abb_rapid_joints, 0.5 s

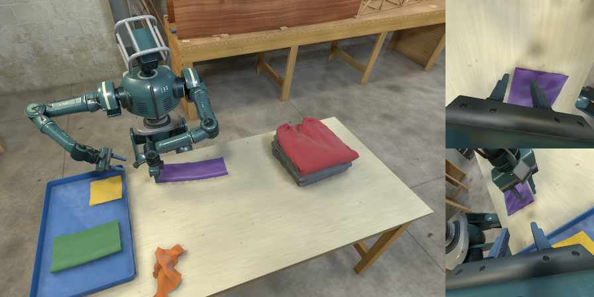R joints 56 92 -78 128 -51 50 -53, 295 -221 930, 0 76 -65, 90 -28 -33, 45. L joints 79 3 -99 93 -99 81 -10, 352 -69 839, -5 1 -100, -98 21 5, 44. Torso joints 385. Base. Camera 1320 -39 1938, -68 23 -70, 32 95 0
T_ROB_R: MoveAbsJ [56.0,92.3,-77.5,128.3,-51.3,49.8,-53.0], vmax, fine, tool0;
T_ROB_R: g_MoveTo 45.4;
T_ROB_L: MoveAbsJ [79.1,2.9,-99.4,93.4,-98.7,81.3,-10.4], vmax, fine, tool0;
T_ROB_L: g_MoveTo 43.9;
Set_torso [385.2];
Set_base [0.0,0.0,0.0];

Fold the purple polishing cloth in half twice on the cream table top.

T_ROB_R: MoveAbsJ [55.9,92.3,-77.6,128.3,-51.3,49.7,-53.1], vmax, fine, tool0;
T_ROB_L: MoveAbsJ [78.6,2.7,-99.8,92.2,-99.1,80.7,-11.0], vmax, fine, tool0;
